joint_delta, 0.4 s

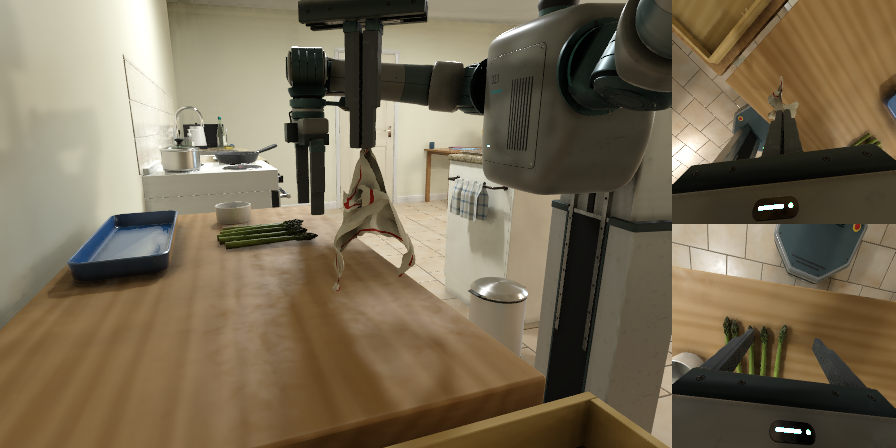R joints 98 25 -95 115 -85 86 -101, 509 -56 81, 1 -1 -100, -20 98 -1, 110. L joints 117 58 -93 124 112 -98 -45, 461 291 220, 1 0 -100, 93 -38 1, 2. Torso joints 676. Base. Camera 539 742 235, -10 -96 -24, -99 11 -2

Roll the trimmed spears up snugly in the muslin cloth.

L485513498513488503474498 B500500500
